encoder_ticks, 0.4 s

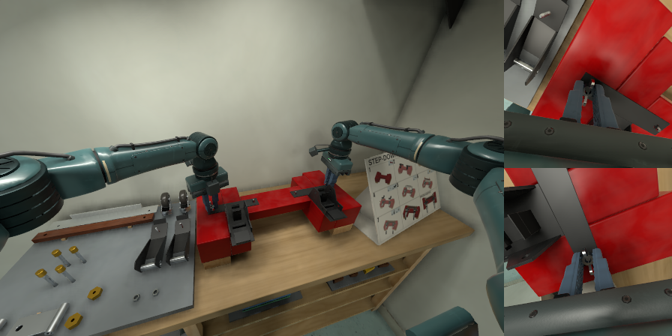R joints 101 56 -107 67 98 -84 -72, 537 -444 145, 1 0 -100, 99 -14 1, 15. L joints 97 5 -102 64 101 -83 78, 534 -5 145, 0 1 -100, 35 -94 -1, 15. Torso joints 434. Base. Head -15 31. Camera 116 -23 526, 83 -23 -52, -27 -96 0
3192,2686,828,2812,3168,1092,1226,15,3157,2100,885,2776,3202,1099,2937,15,434,0,0,2048,1872,2401

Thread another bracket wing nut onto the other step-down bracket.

3200,2688,811,2815,3178,1104,1877,0,3139,2101,911,2773,3178,1085,2328,0,436,0,0,2048,1873,2401
